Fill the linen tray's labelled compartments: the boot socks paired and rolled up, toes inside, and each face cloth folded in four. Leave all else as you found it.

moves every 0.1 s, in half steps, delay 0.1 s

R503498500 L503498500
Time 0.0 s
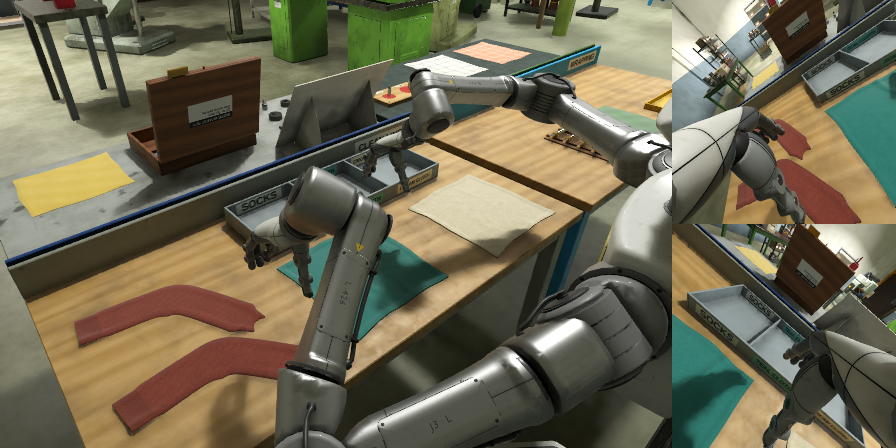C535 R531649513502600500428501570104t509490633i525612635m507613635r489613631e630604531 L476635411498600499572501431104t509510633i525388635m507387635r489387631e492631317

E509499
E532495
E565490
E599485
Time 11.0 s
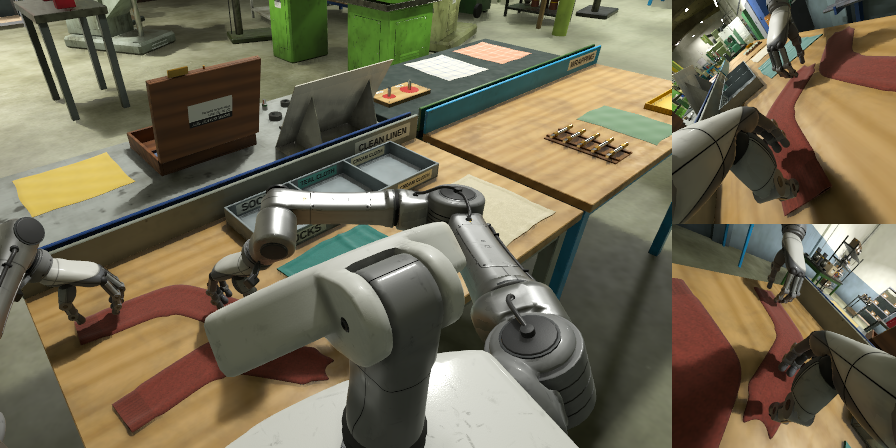C535 R446677432501600501409501542050t513518634i525584635m506584635r489585631e554624433 L374677429500600502415501448049t513482634i525417636m506416635r489415631e373642336

R504514498501500503500 L504516498
R504516498 L503516499
R503514499 L502514501
R501512498502500501500 L503512499503500499500
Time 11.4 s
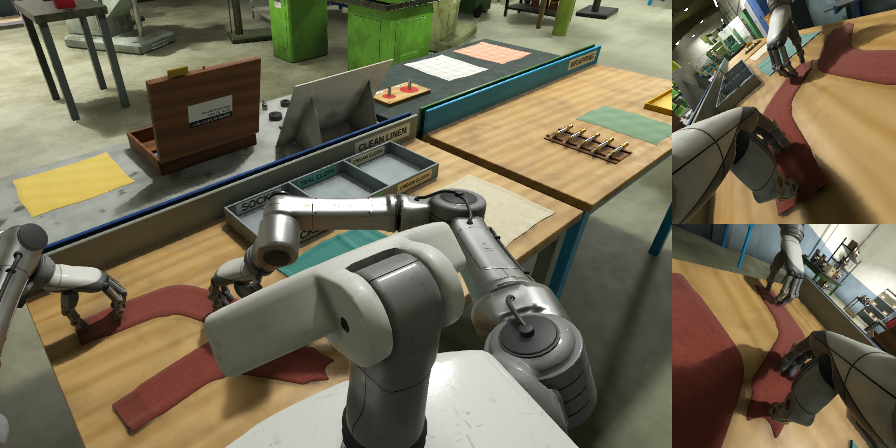C535 R446681432500600501409500542050t513518634i525584635m506584635r489585631e555626433 L374680429501600501415501448049t513482634i525417636m506416635r489415631e373644336

R501508498 L504508498
hold
Li500499500
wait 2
R499502502t501504500i500497500m500496500r500496500 L504502500t500497500i500503500m500503500r500504500
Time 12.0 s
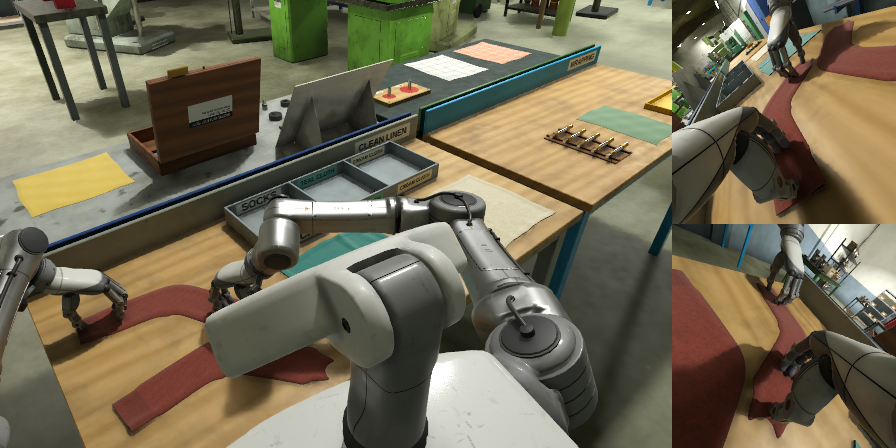C535 R446682432500600502409499542050t513518634i525584635m506584635r489585631e555627433 L374681429501600503415502448049t513482634i525417635m506416635r489415631e373645335

R495502501t501505500i500496500m500495500r500495500 L508502502t501496500i500505500m500505500r500505500
R493502503i500496500m500495500r500495500 L511502504i500505500r500505500
R492502505t501505500i500496500m500495500r500495500 L511502504t501496500i500505500m500505500r500505500
R492500505i500496500m500495500r500495500 L511502504t501496500i500505500m500505500r500505500
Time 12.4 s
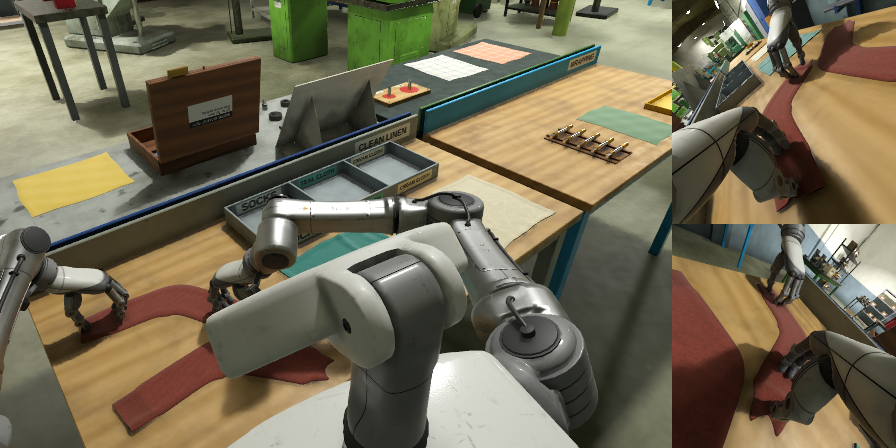C535 R445682433500600502409499542042t514521634i525580635m506579635r489580631e554627433 L375681430501600503415502448043t514480634i525421635m506421635r489420631e374645336

R491500504t501504500i500496500m500495500r500495500 L511502504i500504500m500504500r500505500
R491500504t501504500i500496500m500495500r500495500 L511502504t501496500i500504500m500504500r500505500
R492500505t501504500i500496500m500495500r500495500 L511502504i500504500m500504500r500505500
R492500505t501505500i500496500m500495500r500495500 L513502506t501496500i500504500m500504500r500505500
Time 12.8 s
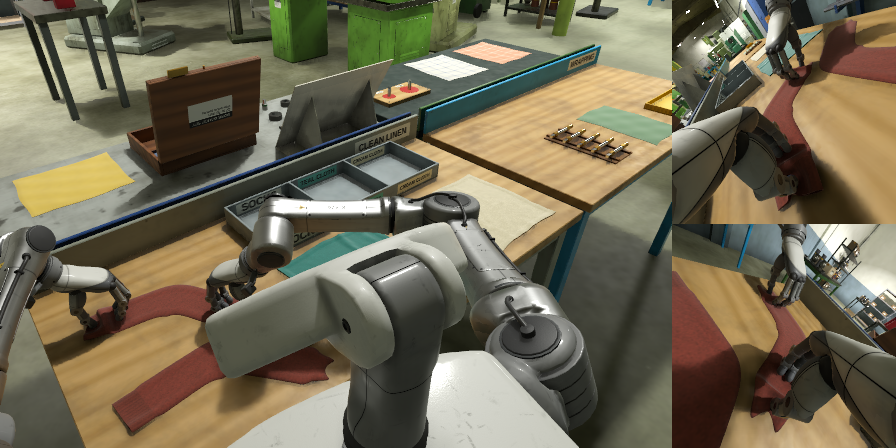C535 R443682434500600502409499541033t514525634i525574635m506573635r489574631e552627433 L376681431501600503415502448033t514477634i525428635m506427635r489426631e374645337

R493500503t501505500i500496500m500495500r500495500 L511502504t501496501i500503501m500504501r500505500
Rt501505500i500497500m500495500r500495500 L508502502i500503501m500504501r500505500
Rt501505500i500497500m500495500r500495500 Lt501495500i500504500m500504500r500505500
Rt501505500i500497500m500495500r500495500 Lt501493500i500505500m500505500r500505500
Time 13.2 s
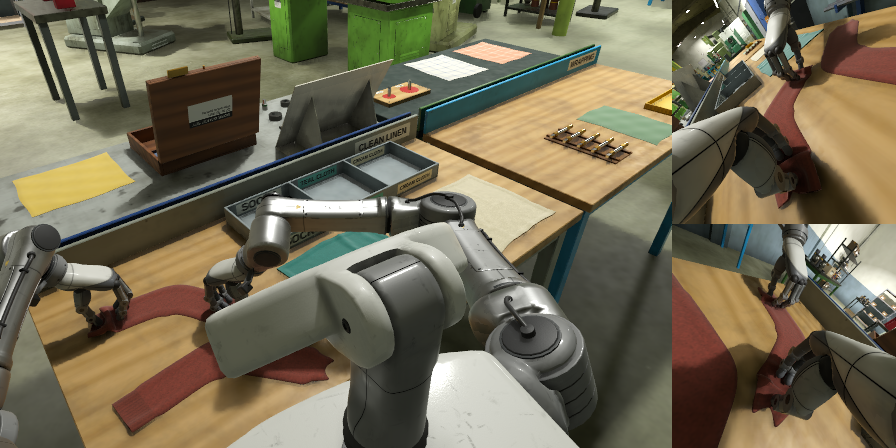C535 R441682434500600502409499542022t515530634i525569635m506566635r489567631e551627433 L378681432501600503415502448025t514474635i524434636m506432635r489433631e375645337

R502502501t501505500i500497500m500495500r500495500 Lt501493500i500505500m500505500r500505500
Rt501505500i500497501m500495500r500495500 Lt501493500i500505500m500505500r500505500
Rt501505500i500497501m500495500r500494500 Lt501493500i500506500m500505500r500505500
Rt501505500i500496500m500494500r500494500 Lt501493500i500506500m500505500r500505500
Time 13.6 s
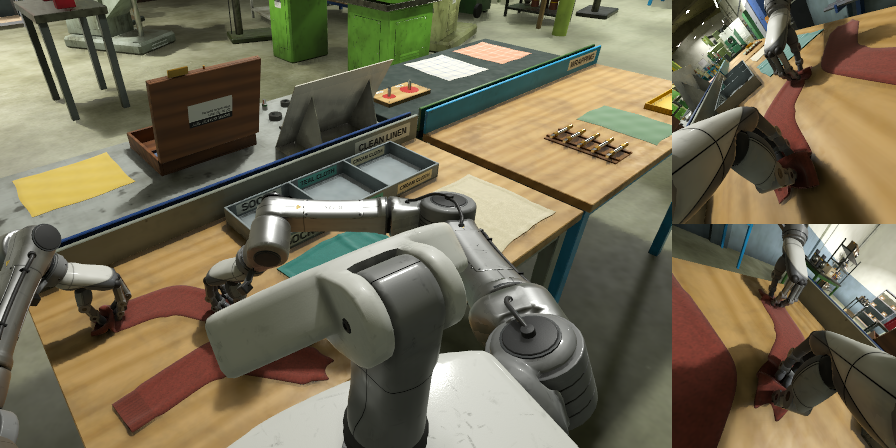C535 R441682435500600502409499542012t516535634i524565635m506561636r489561632e551627433 L378681432501600503415502448013t515468635i525439636m506438635r489439631e375645338

Rt501505500i500494500m500494500r500494500 Lt501493500i500506500m500505500r500505500
Rt501505500i500494500m500494500r500494500 Lt501493500i500506499m500506500r500506500
R503502499t501506500i500495500m500494499 Lt501492499m500506499
Rt501507500i500494500m500498499 Lt501494498m500502499
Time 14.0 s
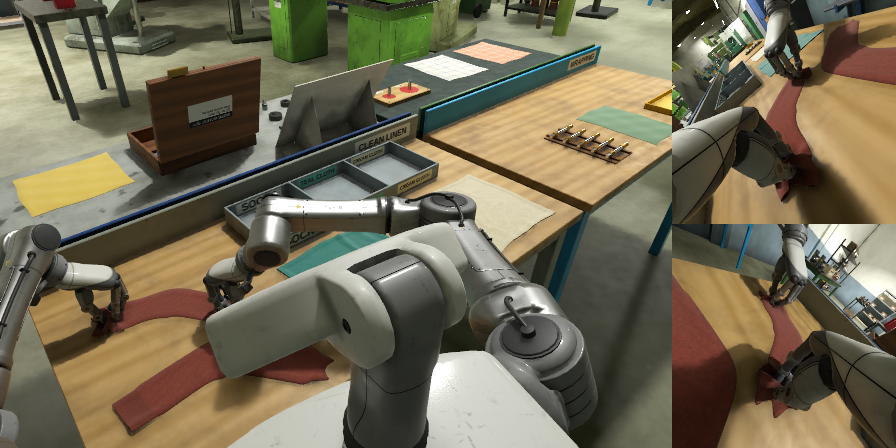C535 R441682435500600502409499541002t517539635i524559636m507556636r489553632e551627433 L378681432501600503415502448002t516463636i525446636m506443636r489446632e375645338

Rt501508499i500494499 Lt502480493i497510496m500505497
Rt501511497i499495498m499494498 Lt504468486i495517492m499509495
Rt503525491i497487495m499489496 Lt505461481i494521489m499511494
Rt505537482i495481491m499486493 Lt505461481
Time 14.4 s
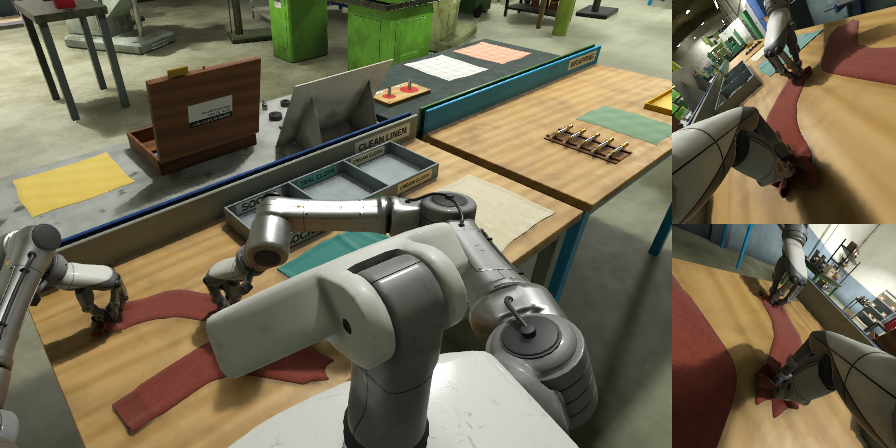C535 R441682435500600502409499541000t517541636i525556636m507556637r489551632e551627433 L378681432501600503415502448000t517461635i525447635m507445635r489448632e375645338

Rt505539480i495479490m499486492 Lt505462482i493520490
Rt505539480 Lt505462482i493521490
Rt505538481 Lt505462482
Rt505538481 Lt505462482
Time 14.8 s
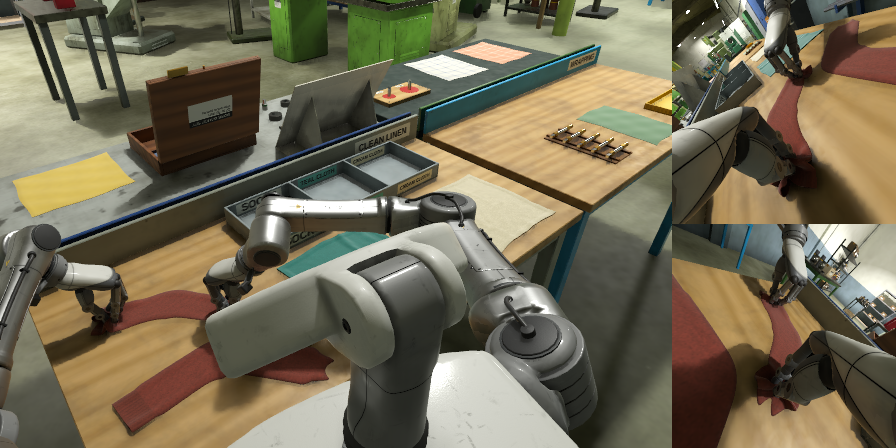C535 R441682434500600502409499541000t517543635i526555636m506554636r489551632e551627433 L378681432501600503415502448000t517459635i526446636m507446635r489448632e375645338

Rt505538481 Lt505462482m499511495
Rt505538480 L503502499t505462481
R503492499t505538480 L504492498t505462481m499511494
R504480500t505538481 L508480495500498500500t505461481
R505468499t505538481 L510468492t505461481
R508462495500498500500t505538481 L511460490499498502500t505461481
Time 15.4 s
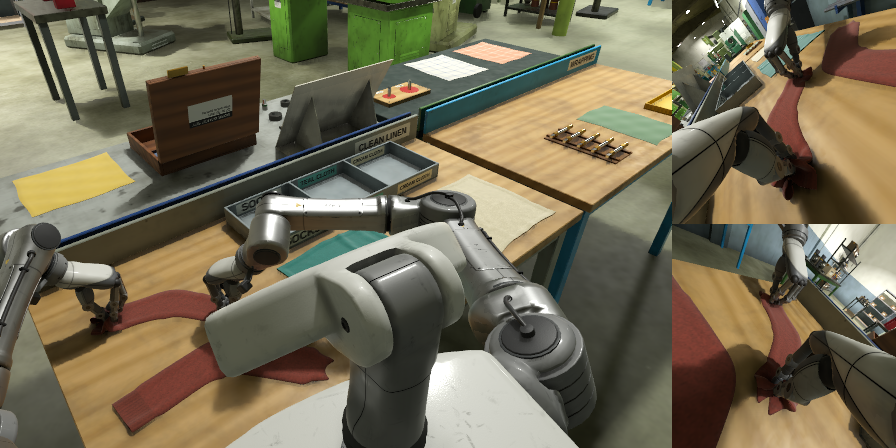C535 R441680435500600502409499542000t517543635i526555636m505553636r489551632e551626433 L378680432501600502415502447000t517460635i526447635m508446636r489448632e375645337

R509462493498496499500t505538481 L512456488t505461481
R510464495t505538481 L513456489500498500500t505461481
R513464494498498499500t505538481 L516458489500496500500t505461481
R517462491499498497500t505538481 L517460487t505461481
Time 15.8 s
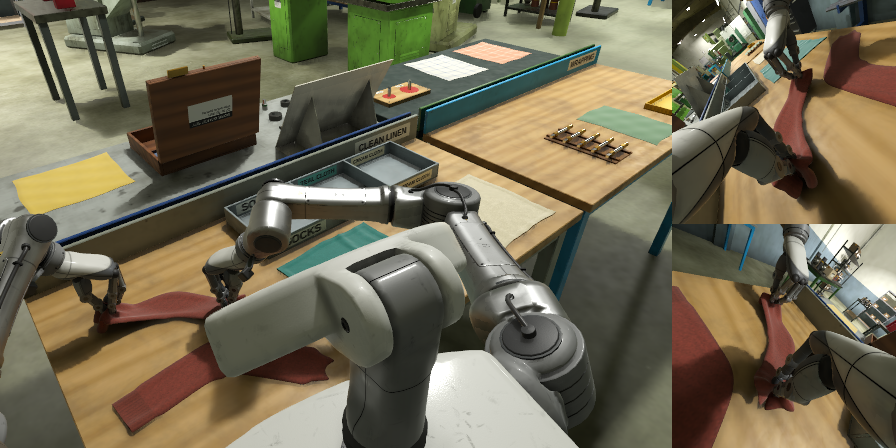C535 R443673434500600501408500540000t517543635i526555636m505554636r489551632e552622433 L380672430500600502416501446000t517459635i526447635m509446636r489448632e373643335

R520464491499496497500t505538481 L521464485498496499500t505461481
R521468489t505538481 L525468482498494499500t505461481
R523472488500494500500t505538481 L527472479500494500500t505461481
R529472487500492500500t505538481 L531472476500494500500t505461481
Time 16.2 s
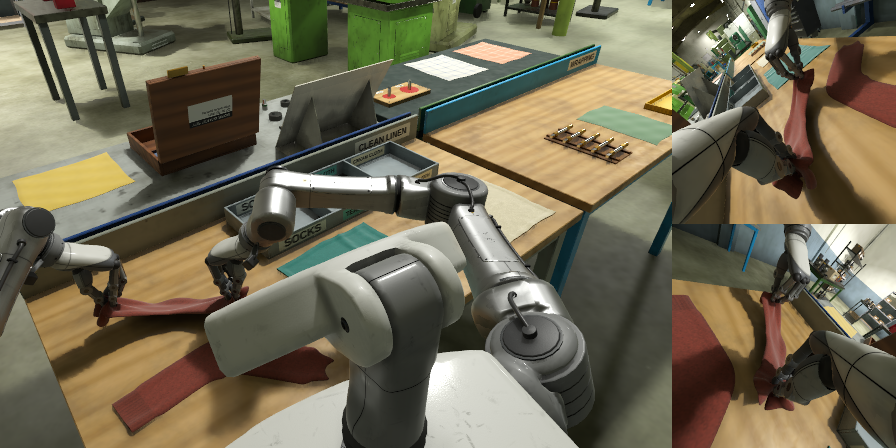C535 R446666432502600501408501538000t517544635i526555636m505554636r489551632e555618434 L384665428500600502418501443000t517459635i526447635m509446636r489448632e371641333

R533472485500492500500t505538481 L536474475500492500500t505461481
R537474485500492500500t505538481 L540476473500492500500t505461481
R540476484498492499500t505538481 L541478471500492500500t505461481
R543480486498492499500t505537481 L544480470499494497500t505461481
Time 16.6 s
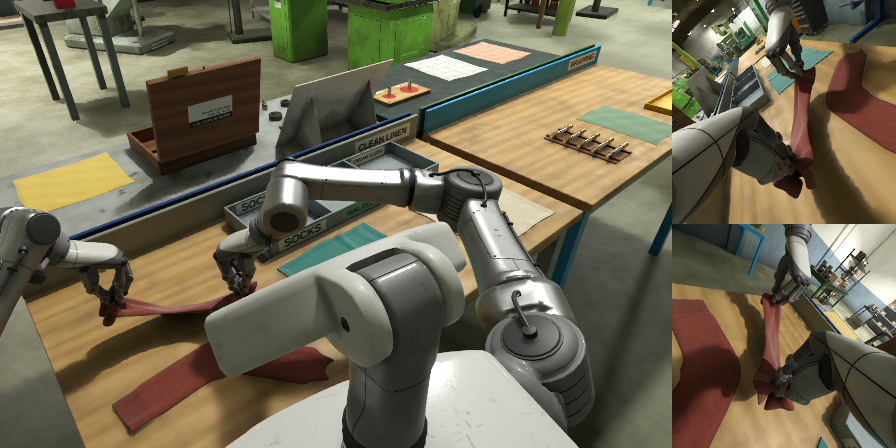C535 R452661430501600502406501533000t517544635i526555636m505554636r489551632e561615434 L391659423499600502421501439000t517459635i526447635m509446636r489448632e368642328

R543482486498492499500t505537481 L545482468499494497500t505461481
R543484486500492500500t505537481 L545484468498494499500t505461481
R543486486500494500500t505537481 L545488468500494500500t505461481
R543490486498494499500t505537481 L546492470500494500500t505461481
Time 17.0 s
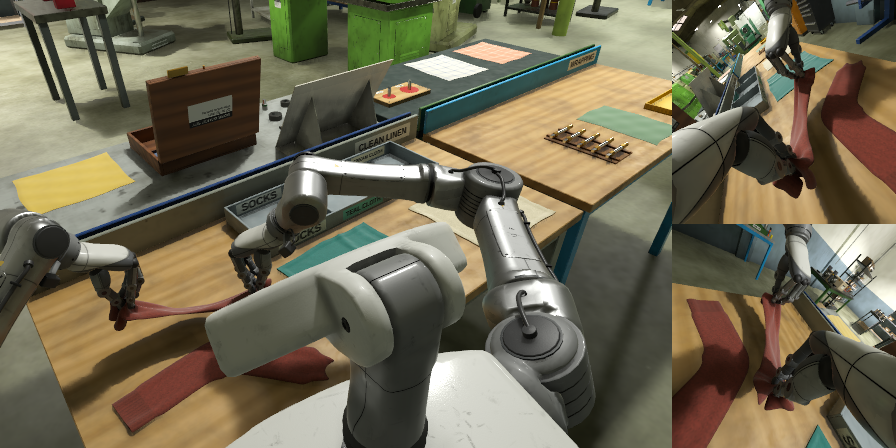C535 R460657427501600501404501528000t517544635i526555636m505554636r489551632e570613433 L399656417500600502424501435000t517459635i526447635m509446636r489448632e367643324

R542492485498494499500t505537481 L544492470500494500500t505461481
R539494486500494500500t505537481 L538492472498494499500t505461481
R534496486500494500500t505537481 L534496474t505461481
R530498485t505537481 L530498478500496500500t505461481
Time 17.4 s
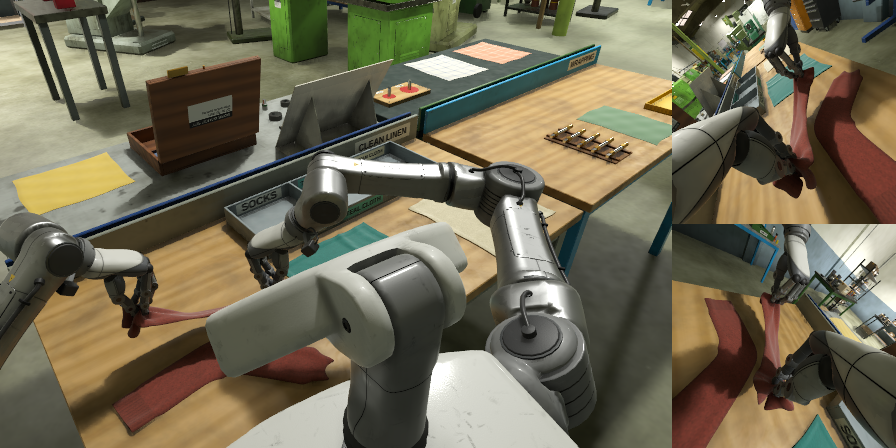C535 R469655424501600501403501524000t517544635i526555636m505554636r489551632e578612432 L408654411499600502427501432000t517459635i526447635m509446636r489448632e366645320

R520500491t505537481 L518500485500498500500t505461481
Rt505537481 Lt505461481
Rt505537481 Lt505462481
Rt505537481 Lt505462481
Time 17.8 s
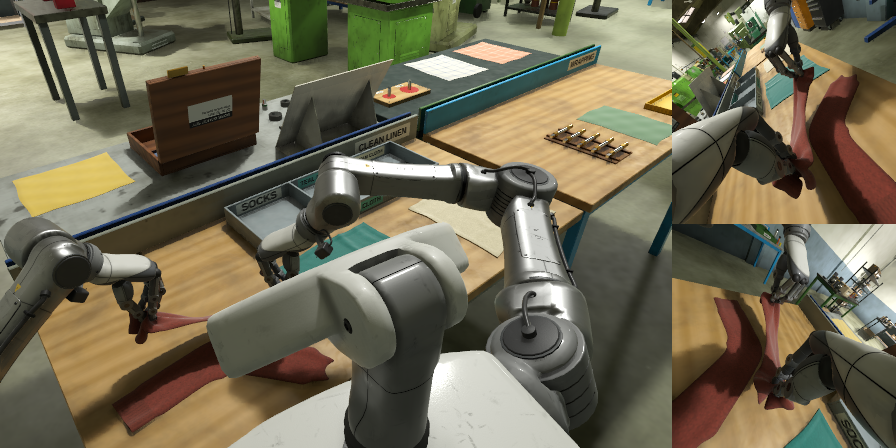C535 R473655423501600501402501522000t517544635i526555636m505554636r489551632e582612431 L412654408499600502428501430000t517459635i526447635m509446636r489448632e366646319

Rt505537481 Lt505461481
Rt505537481 Lt505461481
Rt505537481 Lt505461481
R503500495t505537481 L503500495t505461481
R503506488t505537481 L506506490t505462481
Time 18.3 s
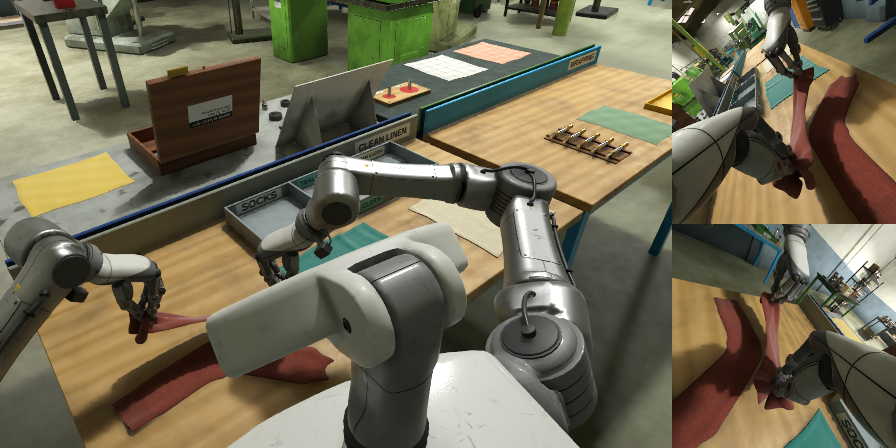C535 R473656423501600501402501522000t517544635i526555636m505554636r489551632e582612431 L412654408499600502428501431000t517459635i526447635m509446636r489448632e366646319

R504512481t505537481 L509514482t505462481
R503518476t505537481 L509520477t505461481
R502522473500498500500t505537481 L508522475t505461481
R501526471t505537481 L508524472t505461481
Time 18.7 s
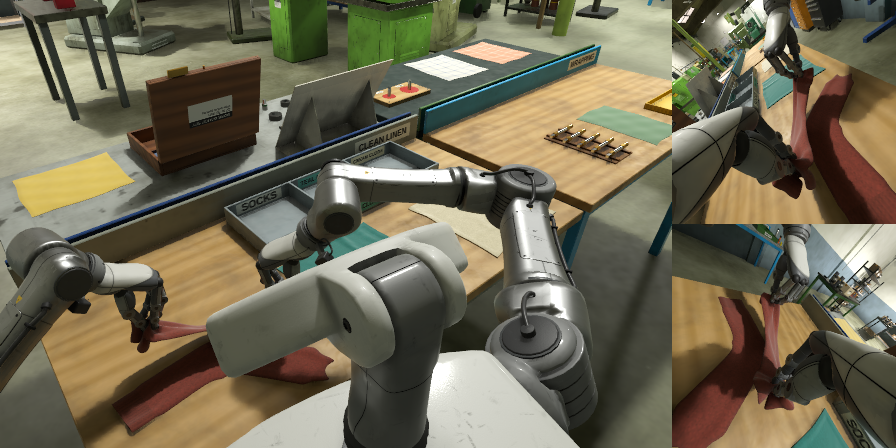C535 R473659419502600501402501522000t517544635i526555636m505554636r489551632e582613431 L413658404499600502428501431000t517459635i526447635m509446636r489448632e365648316

R502528469t505537481 L509526470t505462481
R504530465t505537481 L512530468t505462481
R506530464t505537481 L512532468t505461481
R506530466t505537481 L512534468t505461481
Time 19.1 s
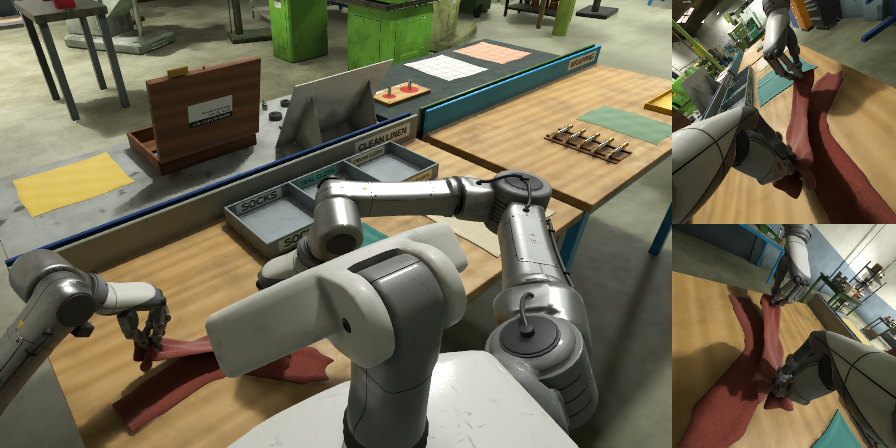C535 R474665413502600501402501521000t517544635i526555636m505554636r489551632e581616431 L415664398499600502428501430000t517459635i526447635m509446636r489448632e365651310

R507530469t505537481 L512534468t505461481
R507532469t505537481 L511532469t505462481
R508530472t505537481 L508530472t505462481
R507528474t505537481 L507526474t505461481
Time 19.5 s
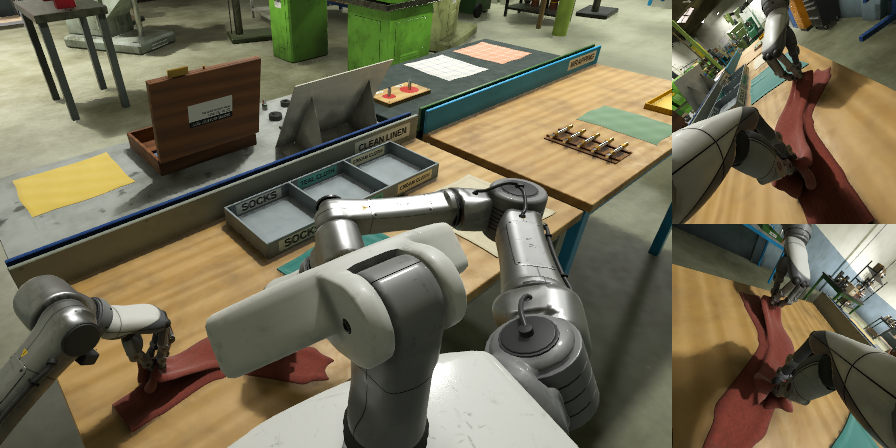C535 R475672407502600501402501521000t517544635i526555636m505553636r489551632e580620431 L417671392499600502428501431000t517459635i526447635m509446636r489448632e365655303

R504526477t505537481 L506524478t505461481
R503522479t505537481 L506522483t505461481
R504516486t505537481 L506516487t505462481
Rt505537481 Lt505462481
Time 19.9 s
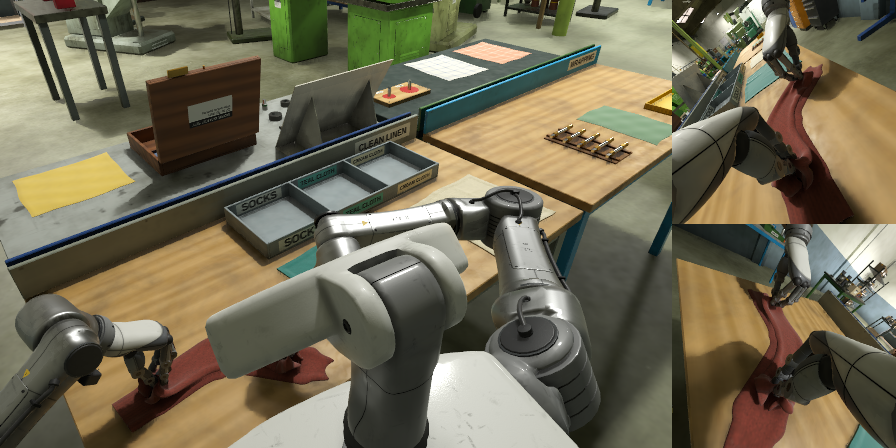C535 R475677402502600501402501521000t517544635i526555636m505553636r489551632e579624431 L418676388499600502428501431000t517459635i526447635m509446636r489448632e366658297

Rt505537481 L502500497t505461481
Rt505537481 Lt505461481
Rt505537481 Lt505461481
Rt505537481 Lt505462481
Rt505537481 Lt505462481
R505500496t505537481 L500500496t505461481
R506504494t505537481 L500502493t505461481
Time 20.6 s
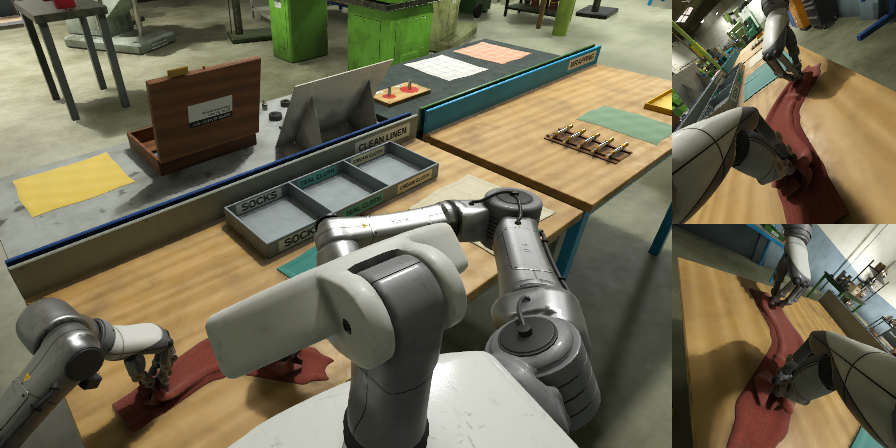C535 R475677402502600501402501521000t517544635i526555636m505553636r489551632e579624431 L418677388499600502428501431000t517459635i526447635m509446636r489448632e366659296

R510506492501500503500t505537481 L497504489t505461481
R511506490t505537481 L498506487t505462481
R512506491t505537481 L498506487t505462481
R510504492t505537481 L497504489t505461481
